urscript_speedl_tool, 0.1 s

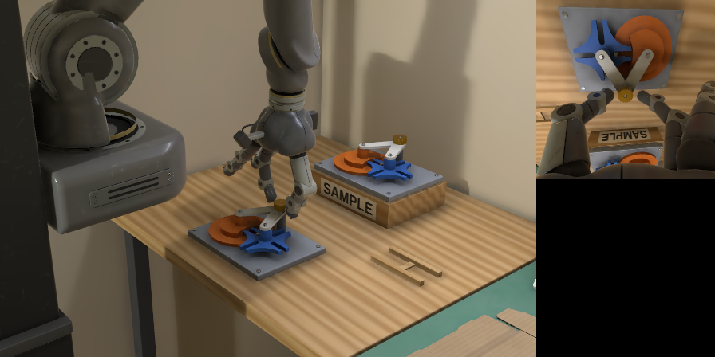R 20 600 1269, -4 100 7, -58 -8 81, 39, tips 0 -32 175, 30 122 159, 0 30 178, -30 122 160. Base. Camera 674, 0 41 91, 100 1 0

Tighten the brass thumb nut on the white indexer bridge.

speedl(in_tool([0.000, 0.000, 0.000, 0.00, 0.00, 0.00]), a=5)
rq_move(189)
set_thumb([0.000, 0.000, 0.000])
set_index([0.000, -0.022, 0.014])
set_middle([0.000, 0.000, 0.000])
set_ring([0.000, -0.016, 0.006])
set_base([0.000, 0.000, 0.00])
